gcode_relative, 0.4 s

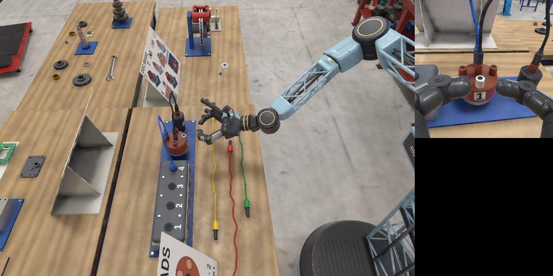R 832 -297 1023, 97 -9 -25, -9 -100 2, 28, tips 0 -27 158, 30 121 160, 0 24 160, -30 120 161. Camera 721 516 1928, 6 -64 -77, -100 -6 -3

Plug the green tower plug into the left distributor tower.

G91 G1 X-33.0 Y-35.3 Z0.5 A0.0 B10.6 C10.7 S28.8
M100 (ring) 0.0 1.0 -0.7
